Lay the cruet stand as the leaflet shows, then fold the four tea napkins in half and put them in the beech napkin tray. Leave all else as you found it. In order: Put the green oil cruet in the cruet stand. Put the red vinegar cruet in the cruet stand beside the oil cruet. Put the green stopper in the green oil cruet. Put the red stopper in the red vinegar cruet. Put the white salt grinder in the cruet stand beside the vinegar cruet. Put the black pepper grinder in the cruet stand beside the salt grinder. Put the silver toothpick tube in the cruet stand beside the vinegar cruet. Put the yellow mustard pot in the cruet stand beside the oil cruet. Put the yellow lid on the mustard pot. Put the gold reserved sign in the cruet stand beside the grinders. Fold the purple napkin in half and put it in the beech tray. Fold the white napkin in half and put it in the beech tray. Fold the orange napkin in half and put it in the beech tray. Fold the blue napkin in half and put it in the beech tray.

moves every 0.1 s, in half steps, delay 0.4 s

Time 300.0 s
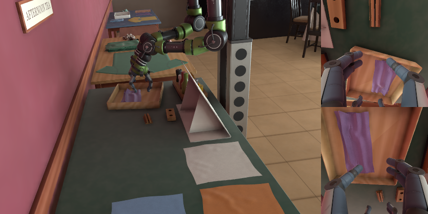C525 R462651679502600500600498509054t500464645i512535647m488535647e551582725 L466651637502600500400502490054t500536645i512465646m488465647e563582608

R481534451500514492500 L507498456498492499500
R481534451500514492500 L507498461
R483536453500514494500 L505498468499494502500
R483538458499512496500 L505498474
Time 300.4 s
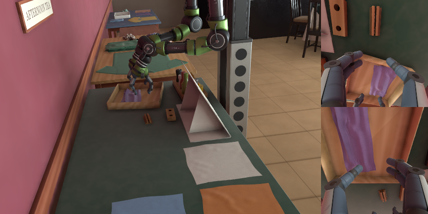C525 R459656672506600500600494503054t500464645i512535647m488535647e542583720 L467651627502600501401502486054t500536645i512465646m488465647e566582609

R485542464499510496500
R488546471499506498500 L504500493
R489552480499504498500
R489556486
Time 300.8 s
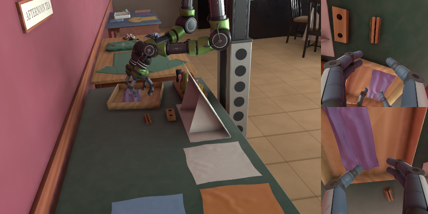C525 R456662664510599500599490495054t500464645i512535647m488535647e534582713 L468651621502600500402502482054t500536645i512465646m488465647e568582609

R492550493
R495540496
R497524497
hold
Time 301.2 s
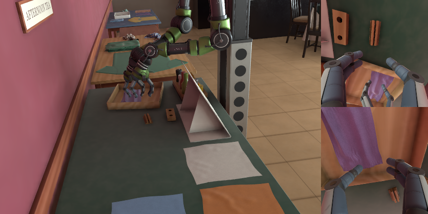C525 R454668660512599499599488492054t500464645i512535647m488535647e529581709 L468651620502600501402502481054t500536645i512465646m488465647e569582609

hold
hold
hold
hold
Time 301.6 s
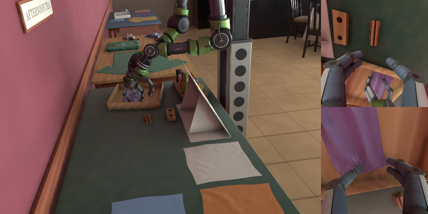C525 R453676659513599499599487491054t500464645i512535647m488535647e524579706 L468651620502600500402502481054t500536645i512465646m488465647e569582609

hold
R501500502
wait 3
R501500502
R499502502
R499504502
R498504501
R495502503
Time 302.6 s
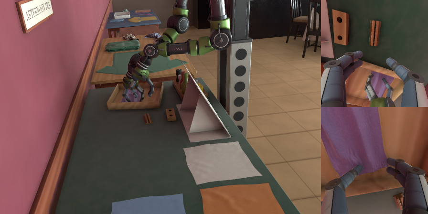C525 R453676659512599498599488491054t500464645i512535647m488535647e524579705 L468651620502600500402502481054t500536645i512465646m488465647e569582609

R491500502
R487500502
R485500502
R484500504
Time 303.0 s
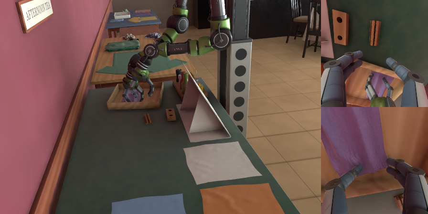C525 R452677659512599499599488491054t500464645i512535647m488535647e523579705 L468651620502600500402502481054t500536645i512465646m488465647e569582609

R484498504
R489498503
hold
hold
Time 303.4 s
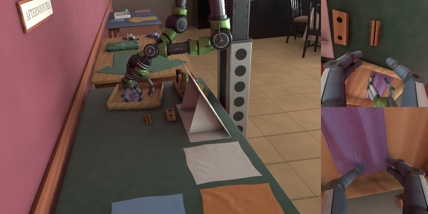C525 R450677659512599499599488491054t500464645i512535647m488535647e521578704 L468651620502600500402502481054t500536645i512465646m488465647e569582609

hold
R501500498502500501500
hold
R498500499
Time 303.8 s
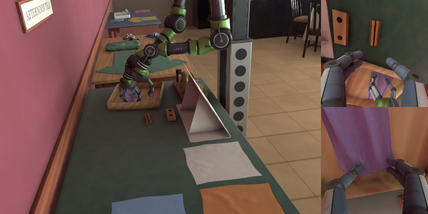C525 R448677660512599498599488491054t500464645i512535647m488535647e520578704 L468651620502600500402502481054t500536645i512465646m488465647e569582609

R494500500
R489500501
R487500502
R487498502
R489498503
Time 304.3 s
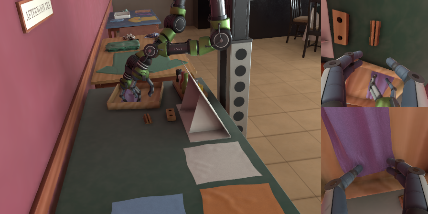C525 R448677659512599499599488491054t500464645i512535647m488535647e519578703 L468651620502600500402502481054t500536645i512465646m488465647e569582609

R491498502
hold
hold
hold
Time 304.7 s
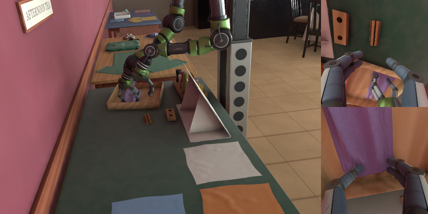C525 R445678659512599499599488491054t500464645i512535647m488535647e517577702 L468651620502600500402502481054t500536645i512465646m488465647e569582609

hold
R504494501499502504500
R506492500498502506500
R517492499501500511500
R523496499502500515500
R527502500501500517500
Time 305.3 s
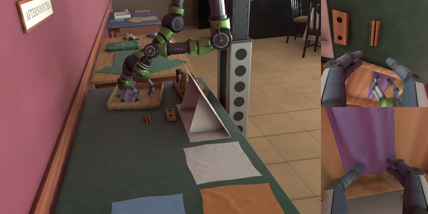C525 R444677659512599499599488491054t500464645i512535647m488535647e516576701 L468651620502600500402502481054t500536645i512465646m488465647e569582609

R525506499501500517500
R519510499500500513500
R513510500
R506508500
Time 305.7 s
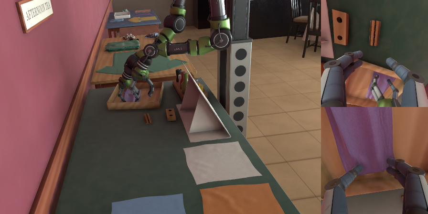C525 R446677659508600499599492491054t500464645i512535647m488535647e520578703 L468651620502600500402502481054t500536645i512465646m488465647e569582609

R502506501499500502500
R502502501
hold
hold
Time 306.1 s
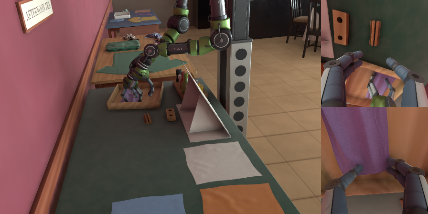C525 R449678659500600500600500490054t500464645i512535647m488535647e525579705 L468651620502600500402502481054t500536645i512465646m488465647e569582609

R498500499
R496500501t500504500i500497500m500497500
R494500500500498500500t500507499i500494499m500495499
R493500502t500508498i500493499m500494499
R493500502t500508498i500493499m500493499
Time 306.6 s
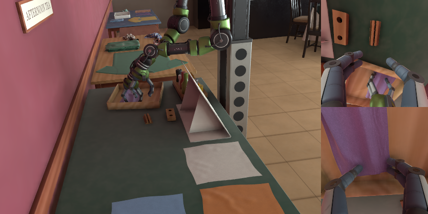C525 R449679659499600500600501490054t500464645i512535647m488535647e525579705 L468651620502600500402502481054t500536645i512465646m488465647e569582609

R495498503t500506499i500494499m500494499
R495498503501500502500t500505500i500495500m500495500
R495498503t500499502i500499501m500499501
R493498502t500497502i500502501m500502501
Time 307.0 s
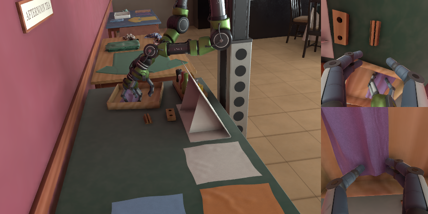C525 R448679659499600500600501491042t500471644i512530646m488530646e523579704 L468651620502600500402502481054t500536645i512465646m488465647e569582609

Rt500501500i500498500m500499500
R496500501t500501500i500497500m500498500
Rt500502500i500498500m500499500
Rt500505499i500497499m500496499
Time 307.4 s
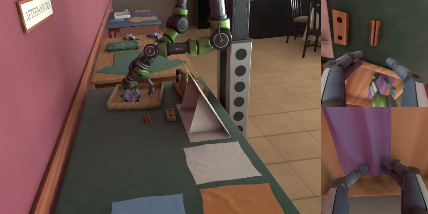C525 R447679659499600500600501491033t500475644i512525646m488525646e523579704 L468651620502600500402502481054t500536645i512465646m488465647e569582609

Rt500507498i500495499m500495499
hold
R502498501t500497501i500501501m500501501
hold
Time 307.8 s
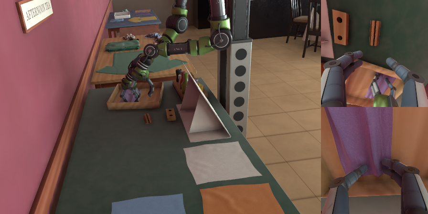C525 R446679659498600500600502491033t500475645i512524646m488525646e522579704 L468651620502600500402502481054t500536645i512465646m488465647e569582609

Rt500495502
hold
hold
R502494501i500502501m500501501
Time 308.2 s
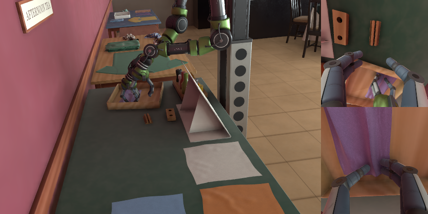C525 R446679659498600500600502491026t500479644i512522646m488522646e522579704 L468651620502600500402502481054t500536645i512465646m488465647e569582609

R502488501
R502480501
R502472501i500500499
R503466503
R506460502t500497500i500502500m500502500
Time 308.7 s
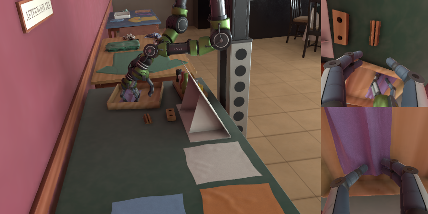C525 R446678659498600500600502491031t500475645i512524647m488524647e522579704 L468651620502600500402502481054t500536645i512465646m488465647e569582609

R508448502
R512436501t500496500i500504500m500504499
R522432504499496498500t500497500i500503500m500503500
R532432505499492498500t500497500i500504500m500504500
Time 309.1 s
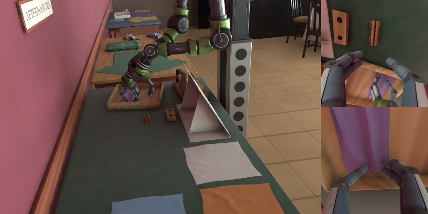C525 R446673659498600500600502491032t500475645i512524646m488524647e525580706 L468651620502600500402502481054t500536645i512465646m488465647e569582609

R546440507499486496500t500497500i500504500m500504500
R557446506501482496500t500496500i500504500m500504500
R564450509501478496500t500496500i500504500m500504500
R565454507499478496500t500496500i500503500m500503500
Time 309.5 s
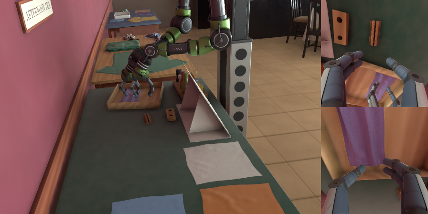C525 R448665659499600500600501492040t500471646i512528647m488528647e529581709 L468651620502600500402502481054t500536645i512465646m488465647e569582609

R558460509499482496500t500496500i500504500m500504500
R544470505499486498500
R528480504501490498500
hold
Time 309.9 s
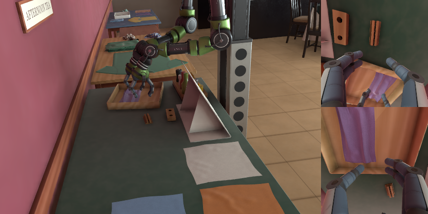C525 R456656660500600500600500502048t500467646i512532647m488532647e537582715 L468651620502600500402502481054t500536645i512465646m488465647e569582609

hold
hold
hold
L502498501 B500501500
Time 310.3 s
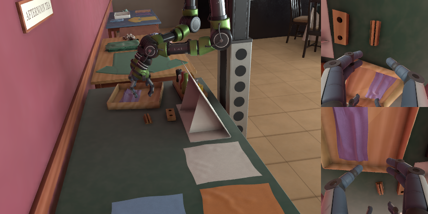C525 R463651661502600500599498510054t500464645i512535647m488535647e543583720 L468651620502600500402502481054t500536645i512465646m488465647e569582609

B500505500
B499512500
B498520500
R504500495 B497527500
B497533500
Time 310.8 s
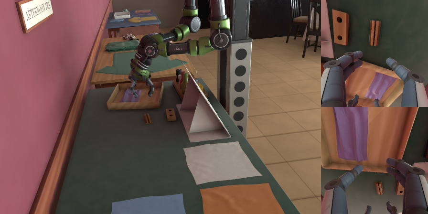C525 R463651661502600500599498510054t500464645i512535647m488535647e543583720 L468651619502600500402502481054t500536645i512465646m488465647e569582608

B496539500
B495544500
B495550500
B495555500
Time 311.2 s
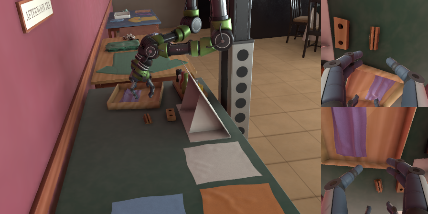C525 R465651653502600500599498510054t500464645i512535647m488535647e545583710 L469651611502600500402502481054t500536645i512465646m488465647e571582599

B495559500
B494562500
B493566500
B493569499
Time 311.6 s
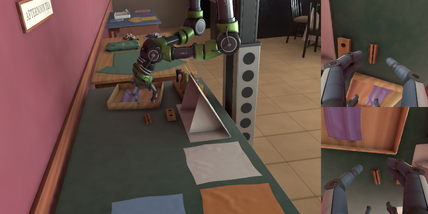C525 R469651635502600500599498510054t500464645i512535647m488535647e549583690 L473651593502600500402502481054t500536645i512465646m488465647e575582579

B493570499
B493571500
B493572500
B493572500
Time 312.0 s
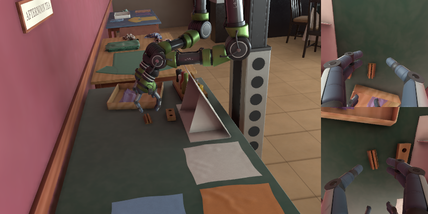C525 R473651612502600500599498510054t500464645i512535647m488535647e553583671 L477651570502600500402502481054t500536645i512465646m488465647e578582560

B493571500
R502498501 B493569500
B494567500
B494564500
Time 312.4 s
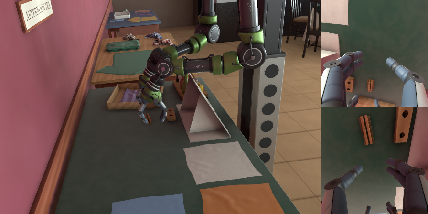C525 R479651583502600500599498510054t500464645i512535647m488535647e559583643 L483651542502600500402502482054t500536645i512465646m488465647e584582531

B494561500
B494557500
B495552500
B496547500
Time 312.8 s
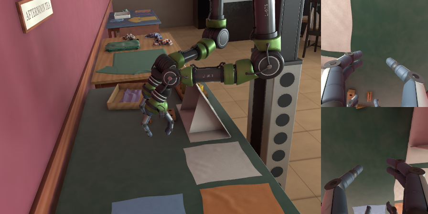C525 R485651552502600500599498510054t500464645i512535647m488535647e565583608 L489651510502600501402502482054t500536645i512465646m488465647e591582497

B496541500
B496535500
B497529500
B498523500
